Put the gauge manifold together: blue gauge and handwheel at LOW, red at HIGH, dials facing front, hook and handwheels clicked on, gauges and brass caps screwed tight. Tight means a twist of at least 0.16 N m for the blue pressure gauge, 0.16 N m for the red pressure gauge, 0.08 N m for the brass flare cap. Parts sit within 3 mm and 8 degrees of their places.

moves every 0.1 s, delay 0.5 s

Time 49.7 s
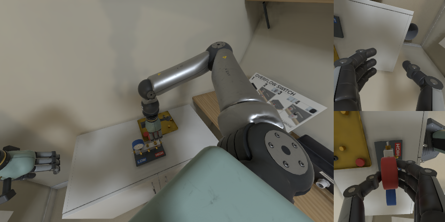C545 R483637337500600500537500407022t500480644i523520646m500520646r477520646e549537357 L389609283491598517412500452052t500536645i523466647m500466647r477466647e371523203 E460546

R500504500498500499500
R500509501496501498500
R500510500496501498500
R501509499
hold
hold
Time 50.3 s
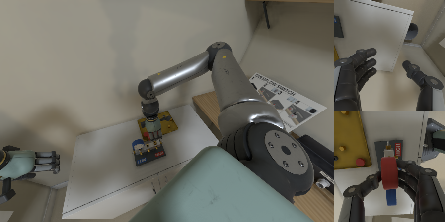C545 R483637337500600500537500407022t500480644i523520646m500520646r477520646e549537357 L389609283491598517412500452052t500536645i523466647m500466647r477466647e371523203 E460546

hold
hold
R500501500
R499502500
R500503500
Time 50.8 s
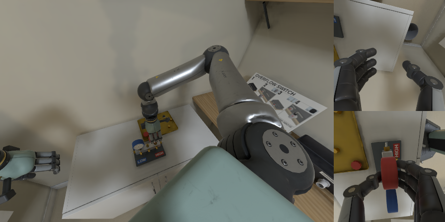C545 R483642338502600495537494407022t500480644i523520646m500520646r477520646e547540357 L389609283491598517412500452052t500536645i523466647m500466647r477466647e371523203 E460546

R500504499
R501504499
R501504499
R500502500
hold
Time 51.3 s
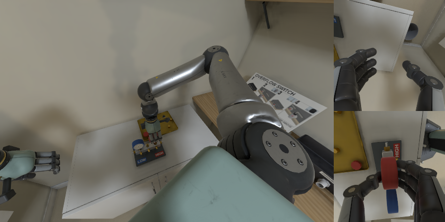C545 R483642338502600495537494407022t500480644i523520646m500520646r477520646e547541357 L389609283491598517412500452052t500536645i523466647m500466647r477466647e371523203 E460546

Rt500521491i500485495m500486495
hold
R500502500501502500500
R500501499503512501500
R500500499505523502500
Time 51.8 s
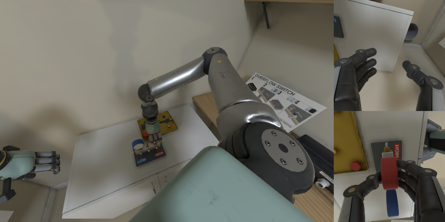C545 R483644338502600495537495407022t500480644i523520646m500520646r477520646e546542358 L389609283491598517412500452052t500536645i523466647m500466647r477466647e371523204 E460546

R500500500504528501500
R500501500502526500500t500516494i500489496m500489497r500489497e497501500
R500501500501517500500t500506498i500496499m500496499r500496499
Rt500500499i500501500m500501500r500501500
Rt500500499
Rt500500499i500501500m500501500r500501500
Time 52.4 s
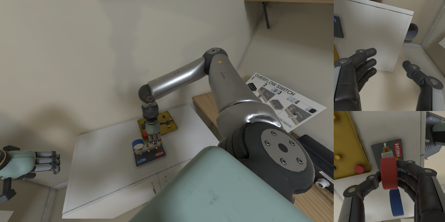C545 R483644338501600497525497403022t500480644i523520646m500520646r477520646e547542358 L389609283491598517412500452052t500536645i523466647m500466647r477466647e371523204 E460546

R500500500t500499500i500501500m500501500r500501500
Rt500497500i500503500m500503500r500502500
Rt500492501i500507500m500507500r500507500
Rt500489501i500511500m500510500r500511500
Rt500487501i500512500m500512500r500512500
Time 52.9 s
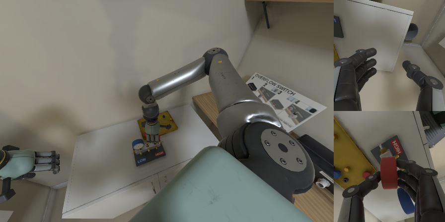C545 R483644338500600500494500400025t500478644i523521646m500521646r477521647e547542358 L389608283491598517412500452052t500536645i523466647m500466647r477466647e371523204 E460546

Rt500487500i500512500m500512500r500512500
Rt500487500i500511500m500512500r500511500
Rt500487500i500511500m500512500r500512500
Rt500487500i500512500m500512500r500512500
Rt500490500
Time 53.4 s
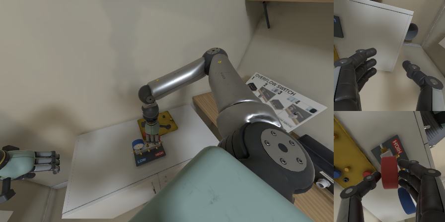C545 R483644338500600500494500400037t500473644i523528646m500528646r477527647e547542357 L389608283491598517412500452052t500536645i523466647m500466647r477466647e371523203 E460546

hold
hold
Rt500498500
hold
hold
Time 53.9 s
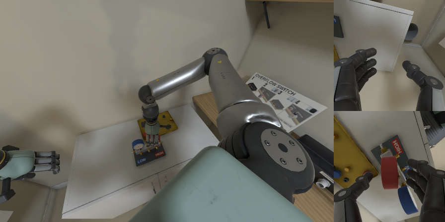C545 R483644338500600500494500400072t500455645i523544646m500545647r477545647e547542357 L389608283491598517412500452052t500536645i523466647m500466647r477466647e371523203 E460546

hold
R516503485500493500500
R529506472500485500500
R529504468500482500500
R520501470500482500500
R508500472500482500500e488498500
R495500475500483500500
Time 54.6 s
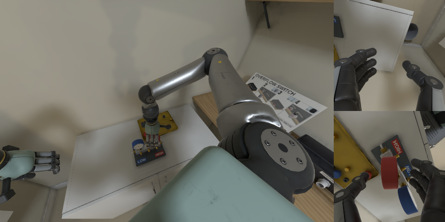C545 R484644337500600500496500400083t500449645i523550646m500550647r477549647e547542357 L389608283491598517412500452052t500536645i523466647m500466647r477466647e371523203 E460546

R482499481500488500500
R473499489500494500500t500502500
R471499502t500501500
R474499513
R483500523
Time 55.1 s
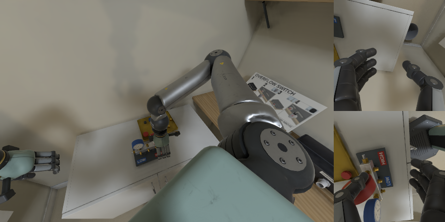C545 R494646323500600500526500403084t500447645i523550646m500550647r477549647e550544357 L389608283491598517412500452052t500536645i523466647m500466647r477466647e370523203 E460546

R494500528
R506500528t500498500
R517499524e523497500
R525499516t500498500
R529499506t500498500
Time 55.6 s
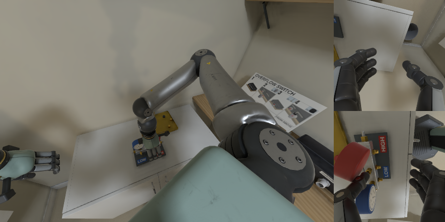C545 R481646322500600500537500407082t500450645i523550646m500550647r477549647e537543358 L389608283491598517412500452052t500536645i523466647m500466647r477466647e371523204 E460546

R530500493
R526500482
R516500474t500501500
R505499470t500502500
R492499471
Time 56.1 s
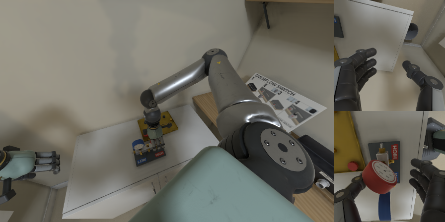C545 R485646333500600500537500407083t500448645i523550646m500550647r477549647e547543357 L389609283491598517412500452052t500536645i523466647m500466647r477466647e371523203 E460546

R481499476t500503500e464498502
R474499486e463496500
R471499497t500502500e469496499
R472500508
R476500519
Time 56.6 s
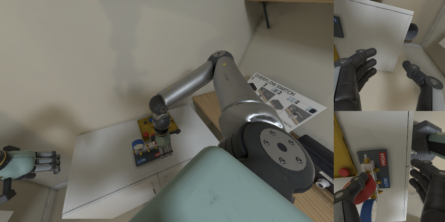C545 R495646323500600500537500407085t500446645i523550646m500550647r477549647e553545357 L389609283491598517412500452052t500536645i523466647m500466647r477466647e371523203 E460546

R488500527t500499500
R501499530t500498500
R514499527
R523499520t500498500
R528499510t500498500
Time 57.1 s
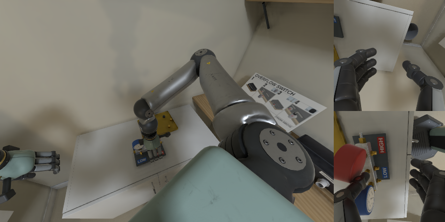C545 R481646321500600500537500407081t500450645i523550646m500550647r477549647e537543358 L389609283491598517412500452052t500536645i523466647m500466647r477466647e371523204 E460546

R531499500
R527500487t500499500e518498498
R520500477e507499499
R510499471t500501500
R499499469t500502500
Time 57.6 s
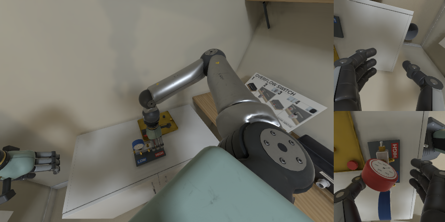C545 R484646333500600500537500407083t500449645i523550646m500550647r477549647e546543357 L389609283491598517412500452052t500536645i523466647m500466647r477466647e371523203 E460546

R487499474500498499500
R479499480500495500500t500503500
R475499493500490500500
R476499505500484500500
R482500518499481500500
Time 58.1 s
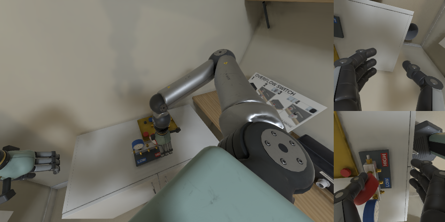C545 R495646326500600500537500407086t500446645i523550646m500550647r477549647e554543357 L389608283491598517412500452052t500536645i523466647m500466647r477466647e371523203 E460546

R489500528499481500500t500499500e505495500
R502499534500482500500
R514499535501482500500t500498500
R525499530500482501500
R526498523500482501500t500501500i500498500m500498500r500499500
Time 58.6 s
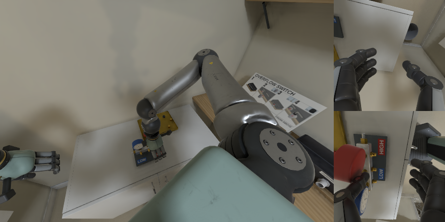C545 R484646320500600500553500415082t500450645i523550646m500550647r477549647e539543358 L389609283491598517412500452052t500536645i523466647m500466647r477466647e371523204 E460546

R501496509500482500500t500501500i500494500m500495500r500495500
R474493498501483500500t500501500i500491500m500491500r500492500
R473494494501489500500i500489500m500489500r500489500e471492501
R488497496t500501500i500499500m500499500r500499500
R499498498500500500500t500509500i500498500m500498500r500498500
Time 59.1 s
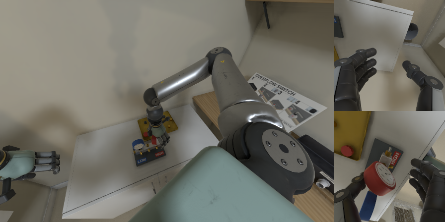C545 R490646337500600500579500439084t500448645i523550646m500550647r477549647e550542357 L389609283491598517412500452052t500536645i523466647m500466647r477466647e371523203 E460546

R503499499t500502500i500499500m500499500r500499500
Rt500504500i500495500m500495500r500495500
Rt500504500i500495500m500495500r500495500
R500499500t500508500i500495500m500495500r500495500
R500500500t500503500i500499500m500499500r500498500
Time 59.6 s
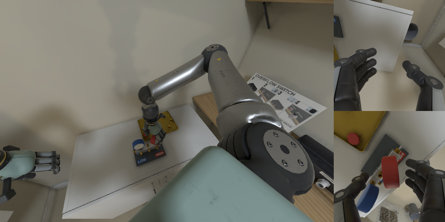C545 R483644338500600500590500456074t500449645i523541646m500541647r477541647e546539357 L389609283491598517412500452052t500536645i523466647m500466647r477466647e372523203 E460546

Rt500513499i500493499m500493499r500493499
Rt500501500i500499500m500499500r500499500
Rt500503500
Rt500501500
Rt500504500i500497500m500496500r500496500
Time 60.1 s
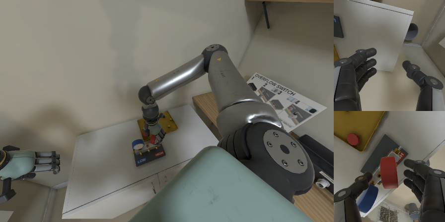C545 R483644338500600500590500456062t500457645i523536646m500536647r477537647e546539357 L389609283491598517412500452052t500536645i523466647m500466647r477466647e371523203 E460546

R501499500500501500500t500508500i500493500m500492500r500492500
Rt500510500i500489500m500489500r500489500
R501499499500499500500t500512500i500488500m500488500r500488500
R501499499500498500500t500512500i500488500m500488500r500488500
Rt500512500i500495500m500495500r500494500
R500499500500501500500t500505500i500495500m500499500r500500499
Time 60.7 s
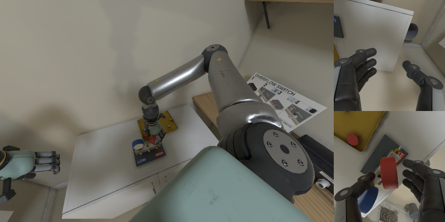C545 R483644338500600500590500456055t500462645i523534646m500535647r477535647e546539357 L389609283491598517412500452052t500536645i523466647m500466647r477466647e371523203 E460546

Rt500501500i500499500m500499500r500498499
Rt500508497i500495499m500493498r500492498
Rt500517493i500490497m500488496r500486496
Rt500523490i500486495m500485495r500483495
R500499499501507500500i500488495
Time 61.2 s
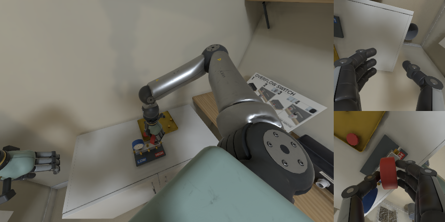C545 R483644338500600500590500456026t500477645i523520647m500520647r477521647e546539357 L389609283491598517412500452052t500536645i523466647m500466647r477466647e371523203 E460546

R500499500501519500500i500488495
R500499500500527501500t500521491i500488496
R500499500500529501500
R499499500500530500500
R499499500500530500500e498501500
R499499500501530500500
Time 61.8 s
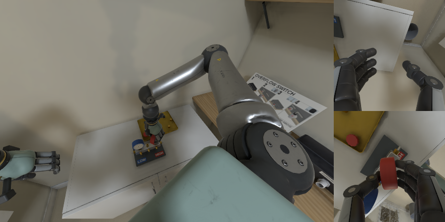C545 R483644338500600500588500452022t500479644i523518646m500519646r477520647e545540357 L389609283491598517412500452052t500536645i523466647m500466647r477466647e371523203 E460546

R499499500501530500500
R499499501500524500500
R499499501
R499499501501504501500i500491497
hold
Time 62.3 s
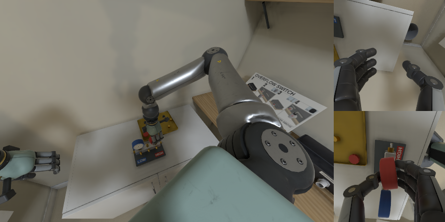C545 R483644338500600499551499414022t500479644i523518646m500519646r477521647e546541357 L389608283491598517412500452052t500536645i523466647m500466647r477466647e371523203 E460546

hold
R499499501500503500500t500511496i500496498m500493498r500491497
Rt500499500i500499500m500499500r500499500
Ri500501500m500501500r500501500
R499497500t500499500
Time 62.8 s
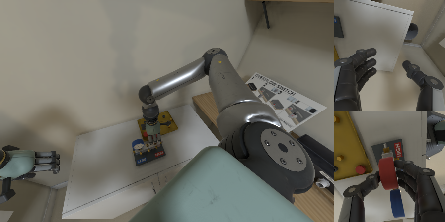C545 R483644338500600500523499403022t500479644i523517646m500519647r477522647e547542358 L389608283491598517412500452052t500536645i523466647m500466647r477466647e371523204 E460546

R499493500501501500500t500499500i500501500m500500499
R500486500t500499500m500500499r500499500
R500470501499498500500t500495500i500505499m500504499r500503499e501477496
R497459505498496499500t500491500i500511500m500508500r500506499e500465494
R488464518496491498500t500488500i500515500m500512500r500509499e492473495
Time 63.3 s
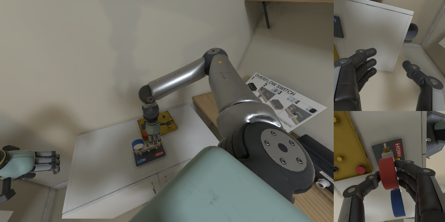C545 R483644338500600499521499402025t500478645i523518646m500521647r477525648e547543358 L389608283491598517412500452052t500536645i523466647m500466647r477466647e371523204 E460546

R478481530495486498500m500509500e480487497
R475510534496486499500i500506500m500505500r500504500
R475534534499489500500r500501500
R478548531501491501500
R481551526503492502500
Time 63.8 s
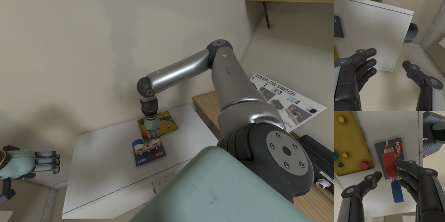C545 R482633339501600498524498403034t500474645i523523646m500526646r477528647e548534356 L389609283491598517412500452052t500536645i523466647m500466647r477466647e371523203 E460546

R483553522504493503500
R486553519504495503500
R489549515504497502500
R493542510
R497524504502500502500
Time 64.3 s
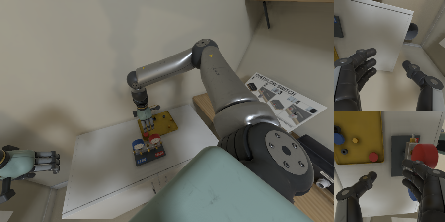C545 R471638355504600493543492410051t500465645i523534646m500534647r477534647e534537356 L389608283491598517412500452052t500536645i523466647m500466647r477466647e371523203 E460546

hold
R501499499501500501500
hold
R501502500
R501513501
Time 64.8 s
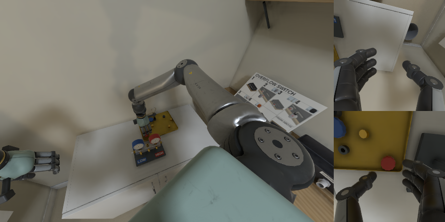C545 R462668367501600498552498415051t500465645i523534646m500534647r477534647e522553355 L389608282491598517412500452052t500536645i523466647m500466647r477466647e371523203 E460546

R501523501
R501517500
hold
R502499499
hold
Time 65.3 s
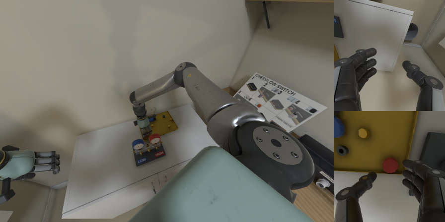C545 R461670367500600500552500415051t500465645i523534646m500534647r477534647e522554355 L389608283491598517412500452052t500536645i523466647m500466647r477466647e371523203 E460546

hold
hold
hold
R500499499
hold
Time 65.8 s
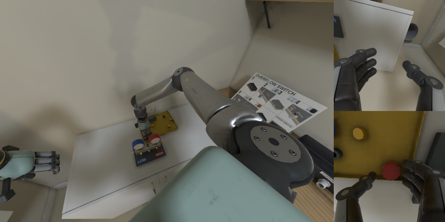C545 R462677368500600500552500415051t500465645i523534646m500534647r477534647e520559354 L389608282491598517412500452052t500536645i523466647m500466647r477466647e371523203 E460546

hold
hold
R501500499
R501502499
R502505499
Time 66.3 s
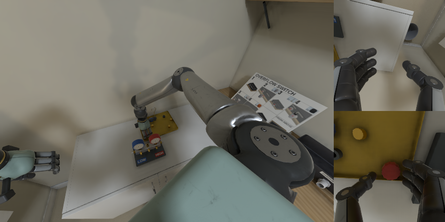C545 R462677368500600500552500415051t500465645i523534646m500534647r477534647e520559354 L389608282491598517412500452052t500536645i523466647m500466647r477466647e371523203 E460546

R502506500
R501506500
R500504499
R501502498
R501500499
hold
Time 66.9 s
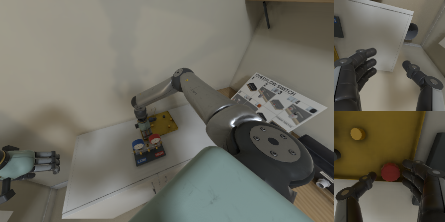C545 R462678367500600500552500415051t500465645i523534646m500534647r477534647e520560354 L389608282491598517412500452052t500536645i523466647m500466647r477466647e371523203 E460546

Rt500501500i500499500m500498500r500498500
Rt500505500i500495500m500495500r500494500
Rt500508500i500492500m500491500r500491500
R501500499t500511500i500489500m500489500r500489500
Rt500503500i500499500m500498500r500498500
Rt500511497i500495499m500495499r500495498
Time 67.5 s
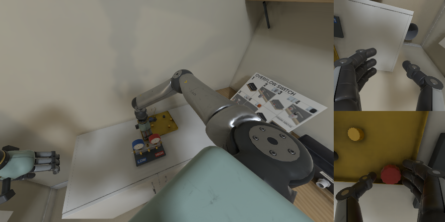C545 R462680368500600500552500415051t500465645i523534646m500534647r477534647e519561354 L389608282491598517412500452052t500536645i523466647m500466647r477466647e371523203 E460546

Rt500519493i500492498m500490497r500492497
Rt500524491i500488497m500486496r500488496
Rt500520492m500484495
Rt500520493i500493498m500476494r500491498
R500499499500501500500t500519493m500475493
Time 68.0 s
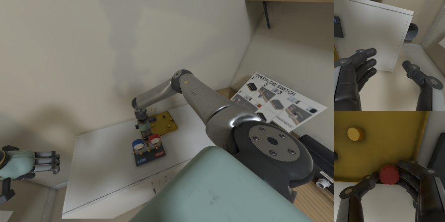C545 R462680368500600500552500415038t500472645i523525646m500527647r477525647e519561354 L389608282491598517412500452052t500536645i523466647m500466647r477466647e371523203 E460546

hold
R501499499500499500500t500518494i500497499m500477494
R501495500t500517494m500478494r500493498
R501490500i500498499r500494498
R501482499t500516495i500499500
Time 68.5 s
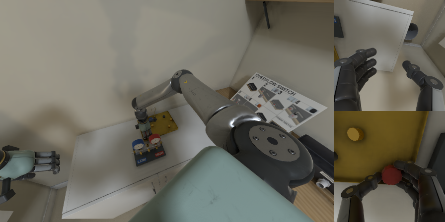C545 R462680368500600500552500415034t500478643i523517644m500530647r477519645e519561354 L389608282491598517412500452052t500536645i523466647m500466647r477466647e371523203 E460546

R501477499m500479494r500495498
R501484500t500515495
Rt500515495m500480495r500496499
R501499499i500499500
Rt500514496m500481495
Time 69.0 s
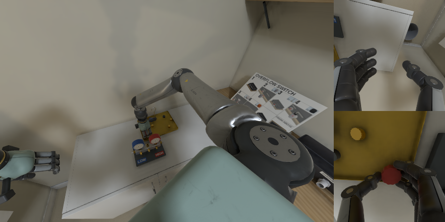C545 R462677367500600500552500415035t500477644i523517644m500529647r477518645e520560354 L389608282491598517412500452052t500536645i523466647m500466647r477466647e371523203 E460546

R503497500t500513496
R512489500499501504500i500500499
R521482499496504510500
R529486498492516515500e564498509
R533494498488528517500t500513496e573506502
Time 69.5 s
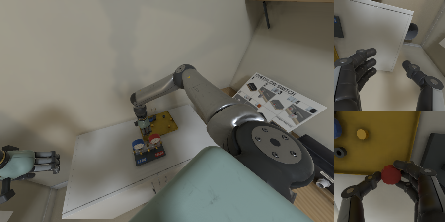C545 R462672367500600500552500415035t500477644i523517645m500529647r477518645e522556355 L389608283491598517412500452052t500536645i523466647m500466647r477466647e371523203 E460546

R533498496483534517500i500500501
R530499495481535516500
R528501494478535514500
R527502492475534513500
R527501492473533512500
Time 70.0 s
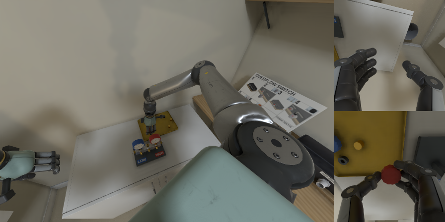C545 R471667367483598493537500407035t500476644i523517644m500529647r477518645e540554358 L389608282491598517412500452052t500536645i523466647m500466647r477466647e371523203 E460546

R528501491471532511500
R526501490469529510500
R526502489467527509500
R525501488465524508500t500512496m500482495r500498499
R523501487463522508500
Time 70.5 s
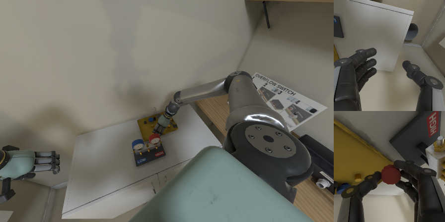C545 R486667364449583479478463410035t500476644i523518645m500529647r477518645e576562351 L389608283491598517412500452052t500536645i523466647m500466647r477466647e371523203 E460546

R521501487461520508500
R520501486461517507500
R517500486464512507500
R514500486466509507500e496530492
R508500486470506508500
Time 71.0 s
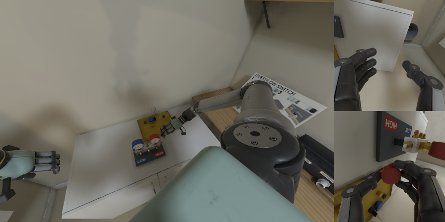C545 R499667358423556469453417468035t500476644i523518645m500529647r477518645e592567341 L389608283491598517412500452052t500536645i523466647m500466647r477466647e371523203 E460546

R502500485474503512500
R501501486480502512500
R501502490489502507500
R499500497497501503500
R498499499
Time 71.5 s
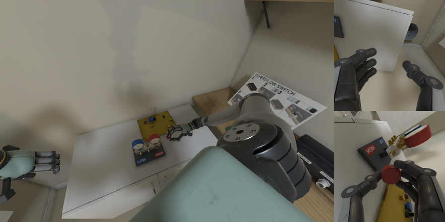C545 R508667352409521464464415540035t500476644i523518645m500529647r477518645e594578336 L389608283491598517412500452052t500536645i523466647m500466647r477466647e370523203 E460546

hold
hold
hold
R499498499
R498498498
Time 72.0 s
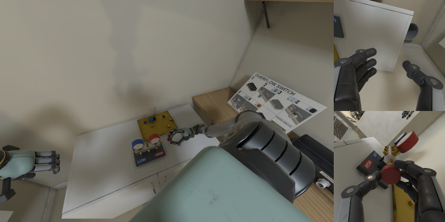C545 R509667348407500463476424560035t500476644i523518645m500529647r477518645e592595328 L389608283491598517412500452052t500536645i523466647m500466647r477466647e370523203 E460546

hold
hold
hold
R494500495499502502500
R488501492499504504500
R486501491499503503500t500512497i500499499m500481495
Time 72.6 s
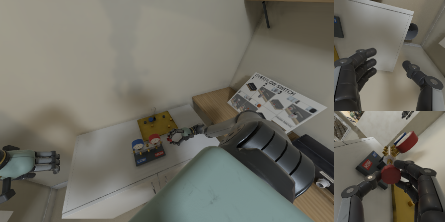C545 R508667347407500463476423560035t500476644i523518645m500529647r477518645e592595328 L389608283491598517412500452052t500536645i523466647m500466647r477466647e371523203 E460546

R489500494
R494499497
hold
hold
hold
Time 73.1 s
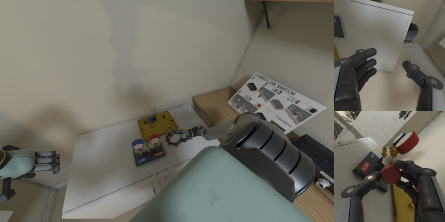C545 R505667345406496466481423562035t500476644i523518645m500529647r477518645e592598327 L389608283491598517412500452052t500536645i523466647m500466647r477466647e371523203 E460546

R500499498
Rt500511497i500501500m500482495r500499500
R499499498
R497499498
R496499497t500510497m500483495
R496499497
R496499498
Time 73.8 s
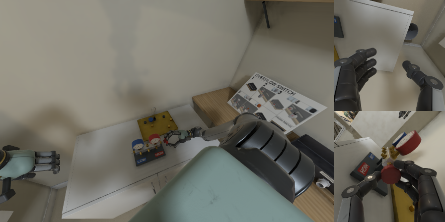C545 R503667345406496467482424562035t500476645i523517644m500529647r477518645e591598327 L389608283491598517412500452052t500536645i523466647m500466647r477466647e371523203 E460546

R496499497
R497499497
hold
hold
R500499499
